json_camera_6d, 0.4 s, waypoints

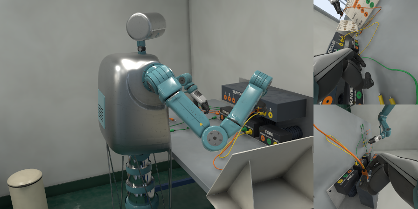R 448 28 1363, 60 64 48, -47 -20 86, 4, tips 18 33 106, 18 59 108, 7 45 63. L 266 52 1790, 27 88 40, -60 -17 78, 12, tips 17 -28 106, 17 -66 108, 7 -44 74. Base. Camera 653, -7 -96 -26
{"right": {"position": [0.448, 0.028, 1.363], "rotation": [-0.648, 0.740, -0.179, -0.471, -0.205, 0.858], "gripper": 0.004, "thumb": [0.018, 0.033, 0.106], "index": [0.018, 0.059, 0.108], "middle": [0.007, 0.045, 0.063]}, "left": {"position": [0.266, 0.052, 1.790], "rotation": [-0.753, 0.452, -0.477, -0.598, -0.170, 0.783], "gripper": 0.012, "thumb": [0.017, -0.028, 0.106], "index": [0.017, -0.066, 0.108], "middle": [0.007, -0.044, 0.074]}, "base": [0.000, 0.000, 0.000]}

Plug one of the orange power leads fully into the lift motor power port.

{"right": {"position": [0.448, 0.028, 1.364], "rotation": [-0.648, 0.740, -0.180, -0.471, -0.204, 0.858], "gripper": 0.000, "thumb": [0.019, 0.042, 0.102], "index": [0.020, 0.049, 0.103], "middle": [0.007, 0.045, 0.063]}, "left": {"position": [0.265, 0.051, 1.791], "rotation": [-0.753, 0.452, -0.477, -0.598, -0.169, 0.783], "gripper": 0.012, "thumb": [0.017, -0.028, 0.106], "index": [0.017, -0.066, 0.108], "middle": [0.007, -0.044, 0.073]}, "base": [-0.002, 0.062, 0.134]}
